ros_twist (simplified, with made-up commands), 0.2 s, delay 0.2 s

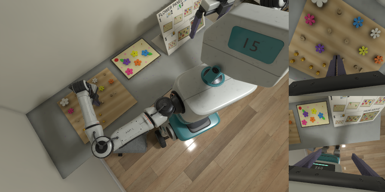R 290 -93 373, 0 0 -100, 0 -100 0, 128. L 309 554 33, 0 0 -100, 80 -60 0, 4. Base. Camera -86 390 930, 33 -13 -94, -43 -90 -2

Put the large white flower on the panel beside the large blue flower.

right_twist: {linear: {x: 0.000, y: 0.000, z: 0.000}, angular: {x: 0.00, y: 0.00, z: 0.00}}
right_gripper: {position: 0.128}
left_twist: {linear: {x: -0.033, y: -0.043, z: -0.002}, angular: {x: 0.01, y: -0.01, z: 0.01}}
left_gripper: {position: 0.000}
cmd_vel: {linear: {x: 0.000, y: 0.000}, angular: {z: 0.00}}
